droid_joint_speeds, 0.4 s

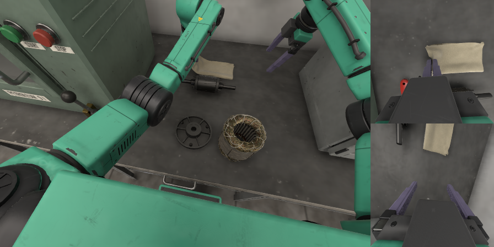R joints 85 28 -64 60 77 -91 -65, 639 -201 105, 21 19 -96, 97 4 22, 80. L joints 67 -13 -16 43 7 -91 23, 661 75 48, 32 -6 -94, 1 -100 6, 3. Torso joints 640. Camera 121 12 455, 48 10 -87, 19 -98 0

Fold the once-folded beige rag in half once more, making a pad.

[0.01, -0.01, 0.00, -0.02, 0.00, 0.00, -0.01, 0.00, -0.02, -0.06, -0.19, 0.29, 0.20, -0.03, 0.32, 1.00, -0.002]
